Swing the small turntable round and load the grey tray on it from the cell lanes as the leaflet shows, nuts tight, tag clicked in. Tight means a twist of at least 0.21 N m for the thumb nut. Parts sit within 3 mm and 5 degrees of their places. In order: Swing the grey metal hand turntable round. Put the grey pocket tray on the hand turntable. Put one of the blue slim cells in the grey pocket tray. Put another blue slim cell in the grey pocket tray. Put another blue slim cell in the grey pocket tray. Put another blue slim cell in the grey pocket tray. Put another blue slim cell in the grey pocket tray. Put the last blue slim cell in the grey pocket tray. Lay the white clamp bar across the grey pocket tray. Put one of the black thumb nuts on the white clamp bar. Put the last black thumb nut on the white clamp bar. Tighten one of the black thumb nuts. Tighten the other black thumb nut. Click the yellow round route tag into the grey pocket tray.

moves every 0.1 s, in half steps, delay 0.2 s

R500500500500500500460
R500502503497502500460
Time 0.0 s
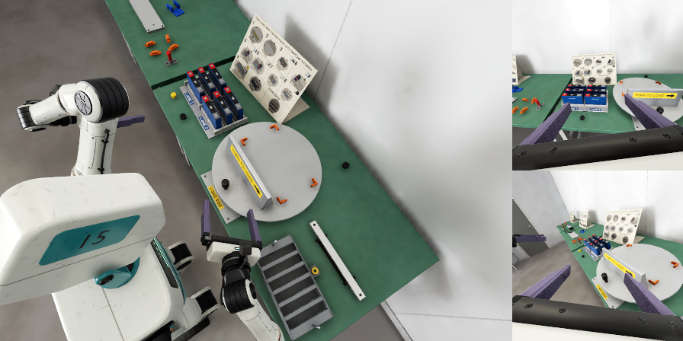C564 R494698315487543589591541494128e528729218 L413690399573543553562492422128e428623349

R504508505494508501460
R508516513492514501500
R513524519486522502460
R515530523482528505460
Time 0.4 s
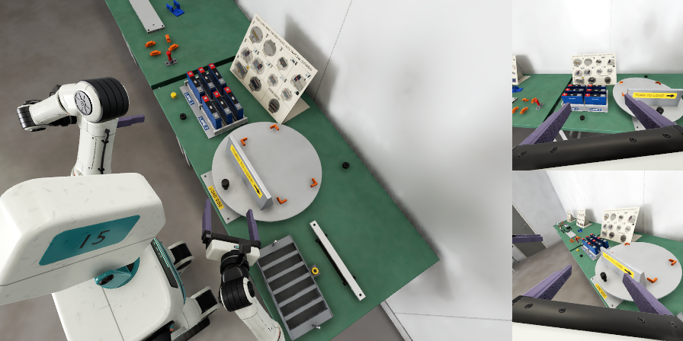C564 R495700316491546588590541488101e529728220 L413690399573543553562492422128e428623349

R515532523479530505472
R515532523478532504500
R515532523478532504500e512450555
R514532522479530505500e518436540
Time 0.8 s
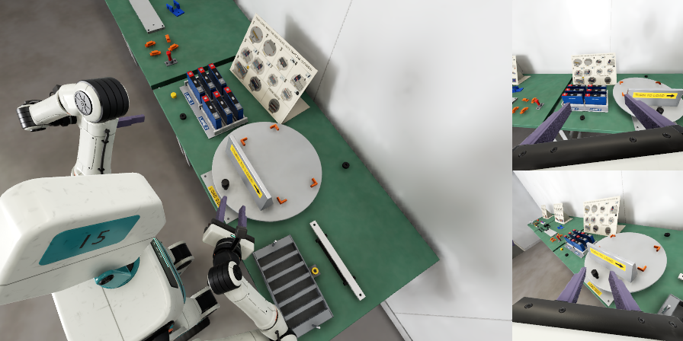C564 R498707322508559580583540462054e531721233 L413690399573543553562492422128e428623349

R515532520479530505500e516430536
R512532511479532505500e510428539
R504530501480530503500e507430535
R495530487480530503500e502432536
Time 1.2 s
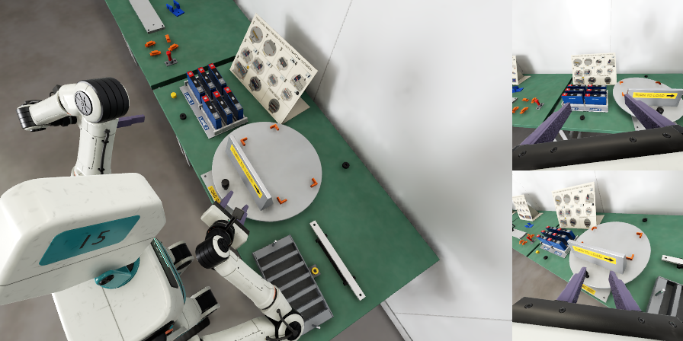C564 R501714326524571566570535438054e534707241 L413690399573543553562492422128e428623349

R487532474479530505500e497436535
R480532462478530507500e490436535
R476530454478530507500e490436532
R474530450479530505500e485442531
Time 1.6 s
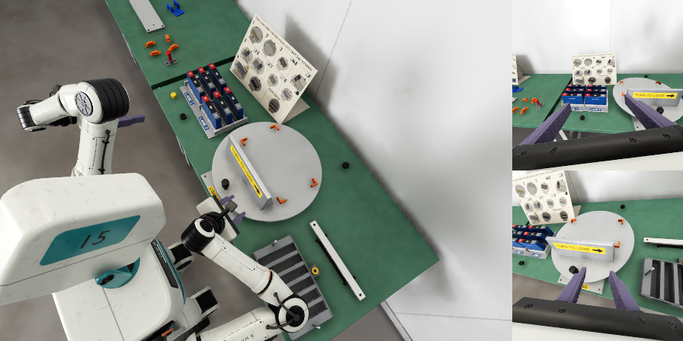C564 R499721321534581548552526419054e534693249 L413690399573543553562492422128e428623349

R473530449478532504500e485444531
R471528448478532504500e480444532
R471530448478530507500e476448527
R473526452481528506500e482454519
